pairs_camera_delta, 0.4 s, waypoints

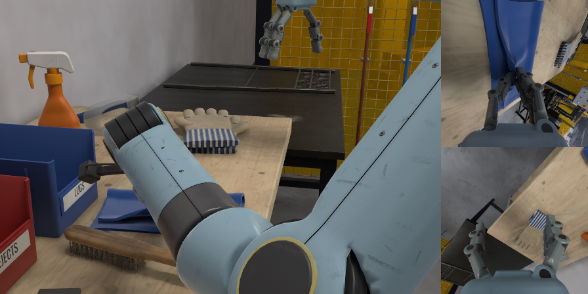R 146 -183 1037, 0 94 35, -83 19 -52, 104. L -74 93 803, 9 45 89, 8 -89 45, 4. Camera 398, 0 -94 -35

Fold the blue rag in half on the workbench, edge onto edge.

R: position x=+0 y=+0 z=+0 | L: position x=-2 y=+3 z=-8 rotation rx=+0.0 ry=+0.1 rz=+0.0 grip=-4
